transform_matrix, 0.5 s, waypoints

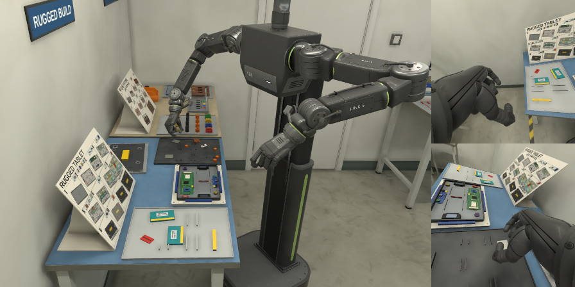R 292 -377 117, -17 31 -93, 91 42 -2, 15, tips 14 19 90, 14 58 91, 5 36 62, -8 34 55, -18 33 49. L 399 373 368, 0 -31 -95, -100 0 0, 30, tips 13 -10 91, 13 -69 92, 5 -37 62, -8 -33 56, -18 -32 49. Base. Camera 993 1017 875, -49 -74 -46, -84 54 3
right matrix: -0.388 0.906 -0.171 0.292 0.850 0.423 0.314 -0.377 0.356 -0.024 -0.934 0.117; gripper: 0.015; thumb: 0.014 0.019 0.090; index: 0.014 0.058 0.091; middle: 0.005 0.036 0.062; ring: -0.008 0.034 0.055; little: -0.018 0.033 0.049
left matrix: -0.001 -1.000 0.001 0.399 -0.951 0.000 -0.309 0.373 0.309 -0.001 -0.951 0.368; gripper: 0.030; thumb: 0.013 -0.010 0.091; index: 0.013 -0.069 0.092; middle: 0.005 -0.037 0.062; ring: -0.008 -0.033 0.056; little: -0.018 -0.032 0.049
base: 0.000 0.000 0.000

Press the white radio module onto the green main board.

right matrix: 0.272 0.962 0.038 0.234 0.903 -0.268 0.335 -0.375 0.333 -0.057 -0.941 0.093; gripper: 0.017; thumb: 0.014 0.019 0.091; index: 0.014 0.059 0.092; middle: 0.005 0.036 0.063; ring: -0.008 0.034 0.056; little: -0.018 0.033 0.050
left matrix: -0.001 -1.000 0.002 0.398 -0.951 0.000 -0.309 0.374 0.309 -0.002 -0.951 0.368; thumb: 0.014 -0.010 0.091
base: 0.000 0.000 -0.001
